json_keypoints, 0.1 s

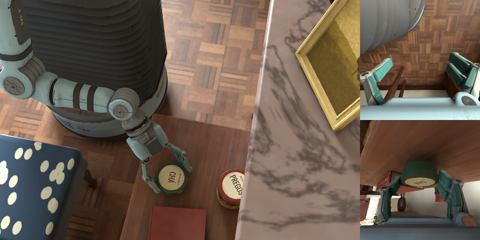R 399 -457 513, 53 -44 -72, 64 77 0, 83. L 266 212 531, 0 0 -100, 0 100 0, 120. Camera 511 -711 1470, -12 39 -91, 98 21 -3
{"right": {"points": [335.3, -404.0, 600.0, 366.4, -496.6, 513.3, 432.2, -417.5, 513.5]}, "left": {"points": [266.2, 211.7, 651.4, 266.1, 281.8, 531.4, 266.1, 141.8, 531.4]}}

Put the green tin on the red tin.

{"right": {"points": [338.5, -409.0, 637.9, 379.9, -493.8, 551.4, 432.1, -421.6, 551.6]}, "left": {"points": [266.1, 211.8, 651.5, 266.0, 281.8, 531.5, 266.0, 141.8, 531.5]}}
